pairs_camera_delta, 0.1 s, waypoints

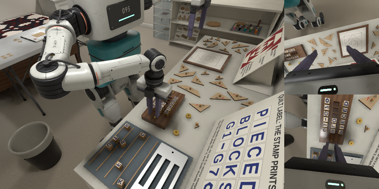R 51 78 696, 5 74 67, 83 34 -43, 24. L 299 -359 896, 4 74 67, 63 -54 56, 128. Base. Camera 1387, -4 -74 -67

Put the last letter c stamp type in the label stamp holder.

R: position x=-23 y=+25 z=-26 rotation rx=+0.0 ry=-0.9 rz=-0.6 | L: position x=+0 y=+0 z=-1 | base forward=-1 left=+0 turn_left=+0.0
